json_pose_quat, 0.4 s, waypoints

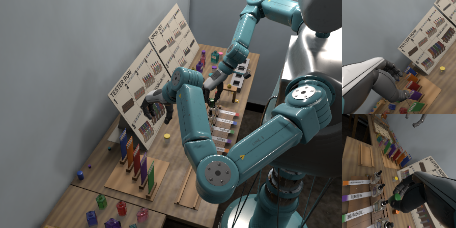R 367 -91 166, 0 0 -100, 72 69 -1, 15, tips 15 30 124, 24 59 125, 6 59 125. L 464 232 318, 0 0 -100, -99 17 0, 42, tips 15 -18 124, 24 -75 126, 6 -75 125. Base. Camera 148 934 1030, 27 -69 -67, -93 -36 0
{"right": {"position": [0.367, -0.091, 0.166], "rotation": [0.000, -0.392, -0.920, 0.003], "gripper": 0.015, "thumb": [0.015, 0.030, 0.124], "index": [0.024, 0.059, 0.125], "middle": [0.006, 0.059, 0.125]}, "left": {"position": [0.464, 0.232, 0.318], "rotation": [0.001, -0.644, 0.765, 0.000], "gripper": 0.042, "thumb": [0.015, -0.018, 0.124], "index": [0.024, -0.075, 0.126], "middle": [0.006, -0.075, 0.125]}, "base": [0.000, 0.000, 0.000]}

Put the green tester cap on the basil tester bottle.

{"right": {"position": [0.365, -0.090, 0.150], "rotation": [0.001, -0.384, -0.923, 0.003], "gripper": 0.000, "thumb": [0.015, 0.037, 0.122], "index": [0.024, 0.055, 0.124], "middle": [0.006, 0.056, 0.123]}, "left": {"thumb": [0.015, -0.019, 0.124]}}
